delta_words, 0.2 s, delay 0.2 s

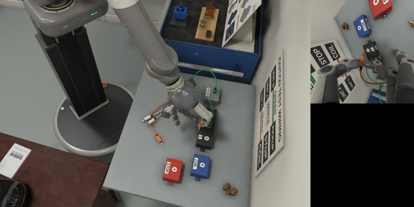R 138 831 474, 48 83 -26, -60 54 59, 6, tips 0 -17 159, 30 94 176, 0 12 161, -30 95 177. Base. Camera 976, -2 83 55, 100 2 0

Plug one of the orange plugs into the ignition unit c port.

R right 21 down 13 near 5 tipaway 26 cw 7 tipright 15 close 6t500519487i500500500m500473481r500501500 B500500500
